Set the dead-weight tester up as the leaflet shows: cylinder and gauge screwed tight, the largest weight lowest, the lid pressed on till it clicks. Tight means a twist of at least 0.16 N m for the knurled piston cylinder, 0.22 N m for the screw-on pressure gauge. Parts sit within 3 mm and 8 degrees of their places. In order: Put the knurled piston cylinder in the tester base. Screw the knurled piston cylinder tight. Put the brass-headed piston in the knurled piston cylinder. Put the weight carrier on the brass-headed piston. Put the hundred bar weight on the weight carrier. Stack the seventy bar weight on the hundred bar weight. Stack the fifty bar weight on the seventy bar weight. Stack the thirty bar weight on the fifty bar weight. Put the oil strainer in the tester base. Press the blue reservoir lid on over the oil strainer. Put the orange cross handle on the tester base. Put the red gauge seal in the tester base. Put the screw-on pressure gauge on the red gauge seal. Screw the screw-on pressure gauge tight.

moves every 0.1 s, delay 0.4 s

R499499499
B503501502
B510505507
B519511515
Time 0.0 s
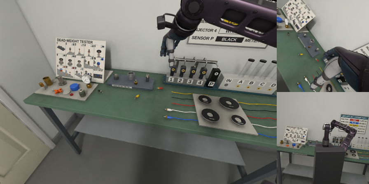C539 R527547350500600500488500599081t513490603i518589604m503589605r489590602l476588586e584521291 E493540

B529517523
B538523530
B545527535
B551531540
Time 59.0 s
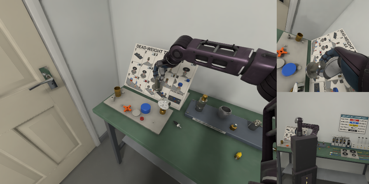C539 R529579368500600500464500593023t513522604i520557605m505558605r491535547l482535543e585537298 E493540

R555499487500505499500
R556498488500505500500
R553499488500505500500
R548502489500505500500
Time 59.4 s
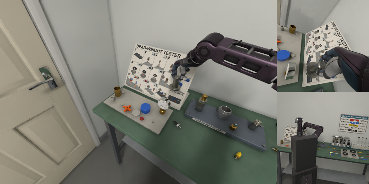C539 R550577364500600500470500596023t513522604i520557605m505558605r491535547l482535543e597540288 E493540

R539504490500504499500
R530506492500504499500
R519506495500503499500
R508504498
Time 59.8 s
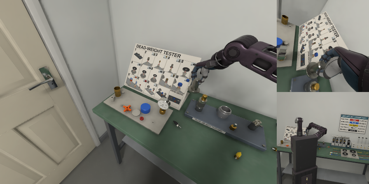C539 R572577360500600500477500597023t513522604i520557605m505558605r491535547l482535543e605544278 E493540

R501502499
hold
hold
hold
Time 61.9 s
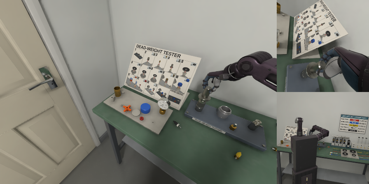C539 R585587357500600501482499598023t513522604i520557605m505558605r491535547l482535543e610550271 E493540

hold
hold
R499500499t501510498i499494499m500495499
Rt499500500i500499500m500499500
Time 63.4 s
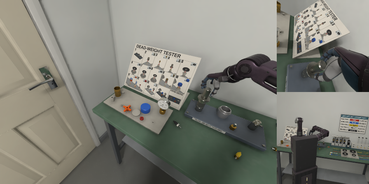C539 R585589357500600501482499598046t513510605i520569606m505569605r491534551l482533546e610551271 E493540

R499494499r500500502
R499489499l501500501
R499484499
R499480499l501499500
R499477499l500499500e498490501
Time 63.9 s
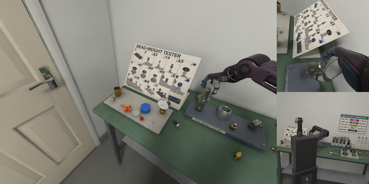C539 R585589357500600501482499598046t513510605i520569606m505569605r491534554l481534549e610551271 E493540

R499476500
R499478500
R499484500
hold
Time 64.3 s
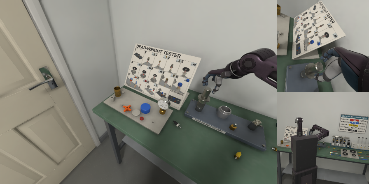C539 R585584357500600501482499598046t513510605i520569606m505569605r491534555l482533550e610550271 E493540

R499497499
R499499499
hold
B500500499
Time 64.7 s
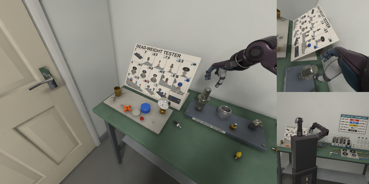C539 R585575357500600501482499598046t513510605i520569606m505569605r491534555l482533550e609546272 E493540

B500499493
B499497482
B498495469
B497493456
B496491445
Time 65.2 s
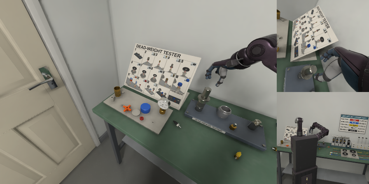C539 R585575357500600501482499598046t513510605i520569606m505569605r491534555l482533550e609546272 E493540

B495490435
B494489427
B494488422
B494488421
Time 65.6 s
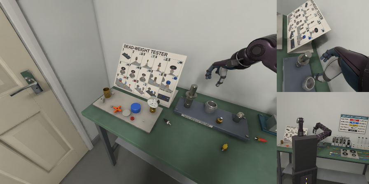C539 R585575357500600501482499598046t513510605i520569606m505569605r491534555l482533550e607546274 E493540

B494488421
B495488423
B495489428
B495490435
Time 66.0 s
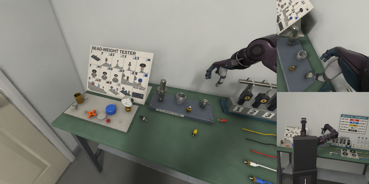C539 R585575357500600501482499598046t513510605i520569606m505569605r491534555l482533550e606546276 E493540

B496492445
B497493456
B498495467
B499497481
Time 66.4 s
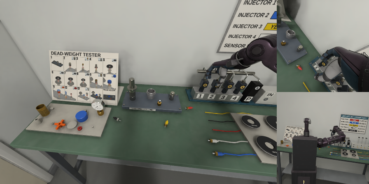C539 R585575357500600501482499598046t513510605i520569606m505569605r491534555l482533550e606546275 E493540

hold
hold
hold
hold
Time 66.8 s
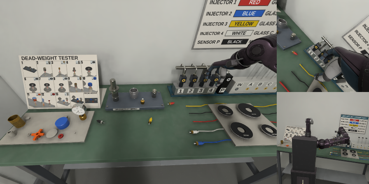C539 R585575357500600501482499598046t513510605i520569606m505569605r491534555l482533550e608546273 E493540

hold
E495500
E474499
E442499
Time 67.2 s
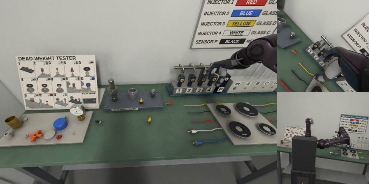C539 R585575357500600501482499598046t513510605i520569606m505569605r491534555l482533550e609546272 E493540

E412498
E396498
E402498
E427498
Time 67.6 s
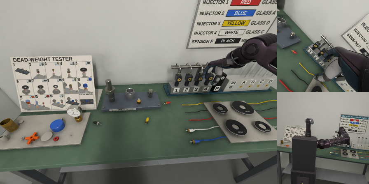C539 R579575361500600501478499597046t513510605i520569606m505569605r491534555l482533550e607546277 E490539

hold
hold
hold
hold
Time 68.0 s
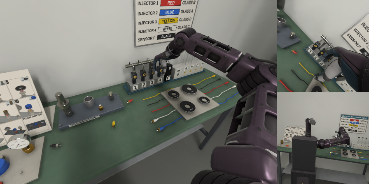C539 R521575381499600501441499581046t513510605i520569606m505569605r491534555l482533550e579546315 E467539

hold
hold
hold
Rt500498500i500503499
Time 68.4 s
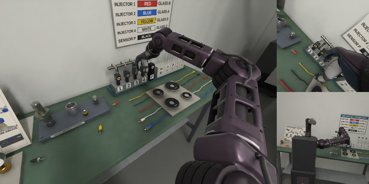C539 R506575382499600501433499575046t513510605i520569606m505569605r491534555l482533550e570546322 E461539

Rt500488500i499515497m500508499r500501504l501500502
Rt499474496i498528493m500521497r499509527l501499514
Rt500466488i498535487m499530492r497541541l497520535
Rt500471485i498526487m498533486r497570528l493556530
Rt499484489i499514491r499566505l489569506
Rt500493494l492552485
Rt501498497r501514492l500521486
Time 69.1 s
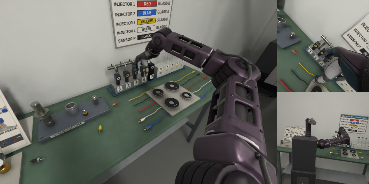C539 R506575382499600501433499575070t512498604i520583603m505578605r491534564l483532554e570546322 E461539

Rt501499498l502506494
R507505503500503500500l502503496
R519513509500507500500
R531521517499512499500
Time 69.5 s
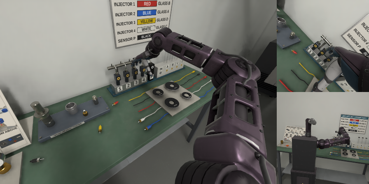C539 R506575382499600501433499575081t512470591i518609590m503610591r489606591l472598578e570546322 E461539

R539526522499516499500
R543528525499518499500
R544529524499519499500
R544528524500520499500
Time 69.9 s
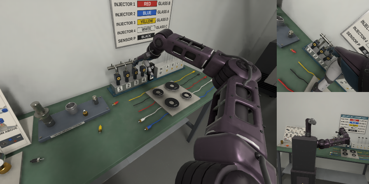C539 R509577384499600500436499577081t513469589i518610590m503611591r489611587l474605570e572547321 E461539

R543527524500520499500
R543527524499520499500
R543528524499521499500
R542529523499521499500e490501506
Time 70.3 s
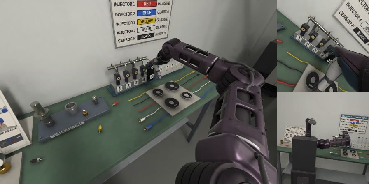C539 R524588393500600498455501590081t513469589i518610590m503611591r489611587l474605569e575551320 E461539

R540527523499520499500
R535522520500519499500
R528517516500518500500
R520512511500515500500
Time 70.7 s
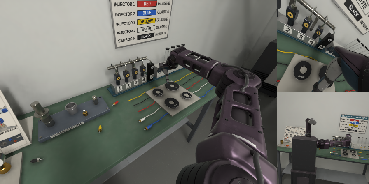C539 R542599402500600497482503598081t513469589i518610590m503611591r489611587l474605569e574554320 E461539

R513508507500512500500
R507505503500508499500
R503503500
R500501499
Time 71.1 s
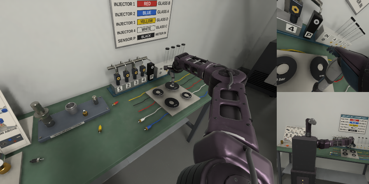C539 R556609410500600495507505600081t513469589i518610590m503611591r489611587l474605569e568555324 E461539

hold
hold
R499501498
R498509499
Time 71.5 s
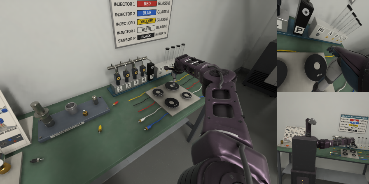C539 R560611413499600494519506598081t513469589i518610590m503611591r489611587l474605569e565556326 E461539

R498518500
R498524500
R498524499
R499519498
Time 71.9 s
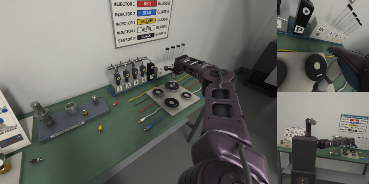C539 R559612413499600495519505598081t513469589i518610590m503611591r489611587l474605569e565556326 E461539

R499514498
hold
R499502499
hold
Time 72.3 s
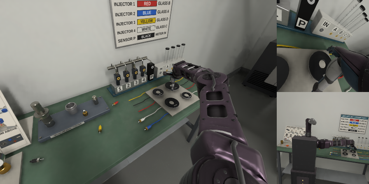C539 R559621413499600494519506598081t513469589i518610590m503611591r489611587l474605569e563560327 E461539

Rt500506506i500488509m500488509r500488509l502491510
R500499498t500512509
Rt500511508i500487509r500489509l502492508
Rt500507505i500501498m500503497r500499501l501490508
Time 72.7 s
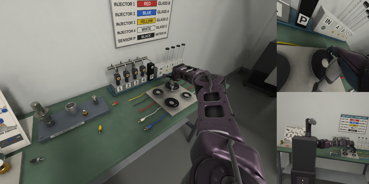C539 R559624413499600495519505598081t513469589i518610590m503611591r489611587l474605569e561562328 E461539

Rt500503503r500503498l500490508
Rt500503502l500491507
Rt500504502l500496503
Rt500506503i499501500l500497502
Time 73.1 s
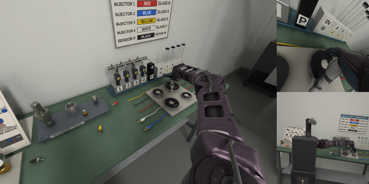C539 R559624413499600495519505598081t513479597i518603597m503604597r489601596l476596579e561562327 E461539

Rt500507504i499501500
hold
Rt500506502
Ri500496502m500498501r500499501l500511492
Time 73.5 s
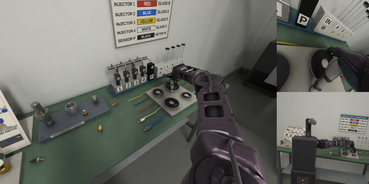C539 R559624413499600495519505598081t513484600i518606593m503608593r489605593l476587586e561562328 E461539

Rt500515503i500491505m500495502r500497501
Rt501528503i500486507m500492503r500496502l500509493
Rt501536500i499483507m500491503r500495502
Ri499483507m500491503
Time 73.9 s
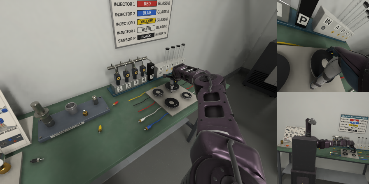C539 R559624413499600495519505598081t513491604i518607593m503608593r489605593l476586587e561562328 E461539

Rt500531499r501495502
Rt500530500m501490503
hold
Ri499482507
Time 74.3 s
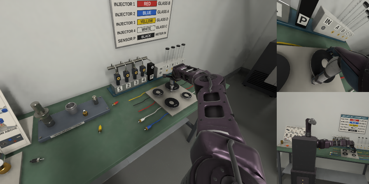C539 R559624413499600495519505598081t513500605i518604594m503606594r489603594l476597579e561562328 E461539

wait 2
R499497498
R499494498
R498489498
R496482497
R487471492500497500500
R476461486500495500500
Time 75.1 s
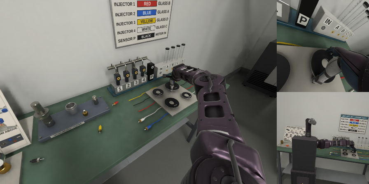C539 R559624413499600495519505598081t513500605i518604595m503606594r489603594l476597579e562562327 E461539

R465456481500492500500
R459457478501491500500e515483490
R456459477500490500500e509484493
R455460477500491500500
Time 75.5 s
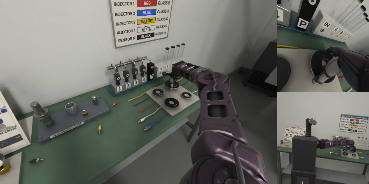C539 R557619412499600494518506598081t513500605i518604595m503606594r489603594l476597579e564559326 E461539

R456460478500491500500
R455459477500490500500t500529500i498484507m502491503r501494503
R455460477500490500500
R454461477500490500500
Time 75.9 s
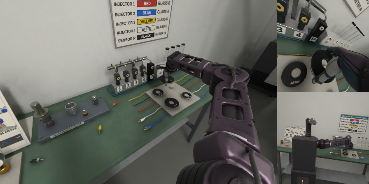C539 R543604405500600495507505600081t513500605i518604595m503606594r489603594l476597579e570552323 E461539

R454463475500490500500
R452465473499489501500e486482504
R450472472500487501500
R447481473500486500500
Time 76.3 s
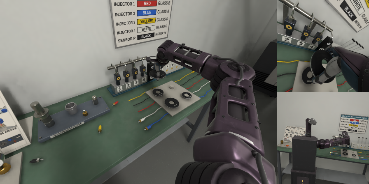C539 R526589397501600495495505600081t513500605i518604595m503606594r489603594l476597579e569548323 E461539

R446490473500485500500
R446495473500485500500
R447497472500484500500e476491507
R447497472500485500500e474490506
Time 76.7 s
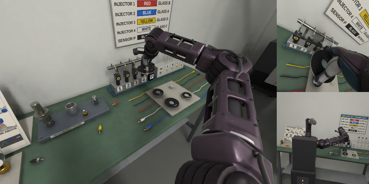C539 R508577388501600495480505598081t513500605i518604595m503606594r489603594l476597579e564542324 E461539

R448497472500485500500e472491506
R447496471500484501500e471493506
R447497472501484501500e468493505
R446498473501484501500e465494504
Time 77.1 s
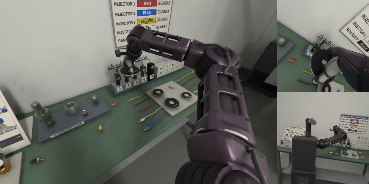C539 R488575378503600495461506592081t513500605i518604595m503606594r489603594l476597579e555539327 E461539

R446498473501485500500e462495503
R446497472500485500500e460497502
R447499471500484501500e461497500
R447501471500484501500
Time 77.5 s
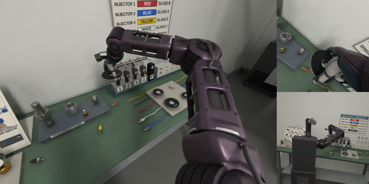C539 R467575368504600495443506582081t513500605i518604595m503606594r489603594l476597579e543535330 E461539

R448501472501484501500t500530500i498485506m501490503r502493503
R447502472501483500500
R447502473501483501500
R448503473500484501500e454506489
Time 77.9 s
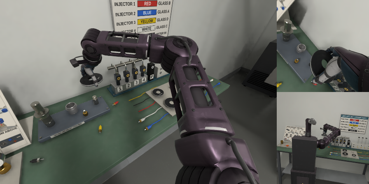C539 R446575358505600496427506568081t513500605i518604595m503606594r489603594l476597579e528534331 E461539

R448503472500484501500e452507485
R448503472501483501500e450509481
R451504474501484501500e451512478
R456505478501487500500
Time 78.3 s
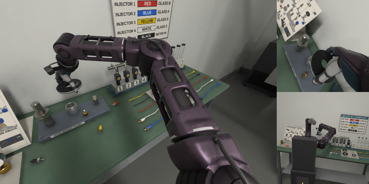C539 R426577348505600497413506550081t512501605i518604595m503606594r490603594l476597579e511536329 E461539

R467507483501490500500
R478510487501493501500
R490508493
R497503497
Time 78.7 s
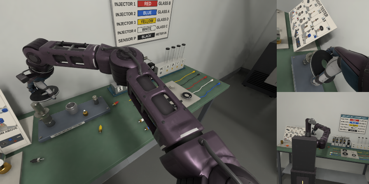C539 R406579338506600498405506529081t512501605i518604595m503606594r490603594l476597579e492539322 E461539

R500499499
hold
hold
Rt501530500i497486506m502490503r501493503
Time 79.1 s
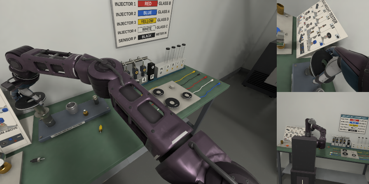C539 R396583333506600499402506519081t512501605i518604595m503606594r490603594l476597579e481544316 E461539

hold
hold
hold
R502497498
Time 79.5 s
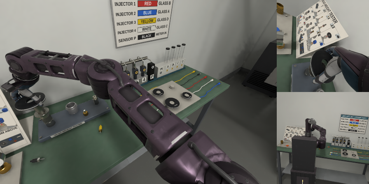C539 R396584333505600499402505519081t512501605i518604595m503606594r490603594l476597579e481544315 E461539

hold
hold
hold
hold
R501501500500500501500
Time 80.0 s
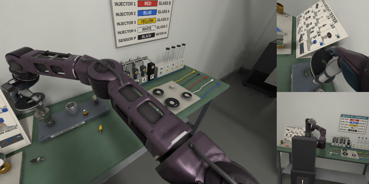C539 R396584333505600499402505519081t513501605i518604595m503606594r489603594l476597579e481544316 E461539

R502504501500500502500
R502507500500500502500
R501507499
R500509498
R499511498
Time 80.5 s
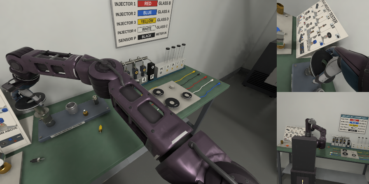C539 R396584333505600499402505519081t513501605i518604595m503606594r489603594l476597579e482544316 E461539

R499516497
R500519497
R500522498
R501521499t500530500i498487505
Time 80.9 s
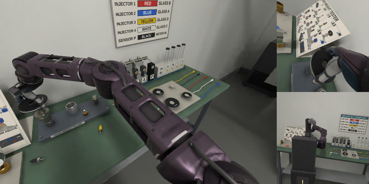C539 R396587334503600499402504519081t513501605i518604595m503606594r489603594l476597579e483546317 E461539

R500515499e500506500
R500508498
hold
hold
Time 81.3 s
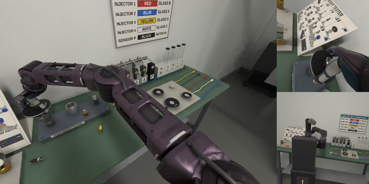C539 R396595334504600499402504519081t513501605i517604595m503606594r489603594l476597579e483550318 E461539

hold
R500500498t502515502i499494503m501495502r501496502
Rt500501500i500500501m500500501r500500501
Rt500498499i500502498m500502498r500502498l500502498
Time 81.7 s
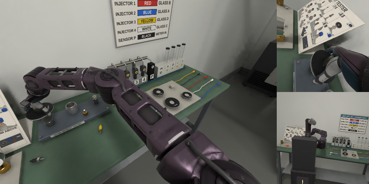C539 R396600334503600499402504519081t512501605i518604594m503606594r489603594l476597579e483552319 E461539

Rt499496499i500504497m500503497r500504496l499504496
Rt499496499i500503497l499505495
Rt499496499r500503497l499505495
Rt499488495i500499500m501500500l499505495
Rt501482491i500499501m501499501
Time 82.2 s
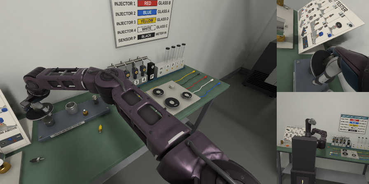C539 R396600334503600499402503519081t512498604i518606593m503608593r489605593l476597579e483552319 E461539

Rt501482490
Rt501486492i500501500
Rr501501500
Rt500497497
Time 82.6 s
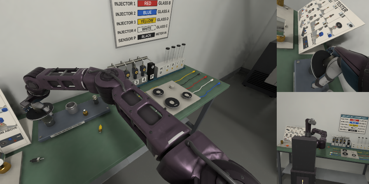C538 R396600334503600499402503519081t511489601i518607591m503609592r489608589l475603573e483552319 E461539

R500499499t500498499
Rt500498499
R500497499
R500494499
R500488498
R499482498
